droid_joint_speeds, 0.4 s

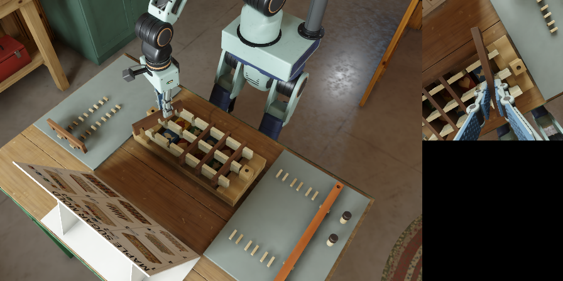R joints 11 19 6 114 -3 46 13, 457 -44 150, 1 0 -100, -28 -96 0, 11. Torso joints 404. Base. Camera 935 483 999, -46 -34 -82, -61 79 1

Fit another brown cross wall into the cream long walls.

[-0.09, -0.10, 0.17, 0.31, -0.07, -0.20, -0.30, 0.96, 0.000, 0.000, 0.000, 0.000]
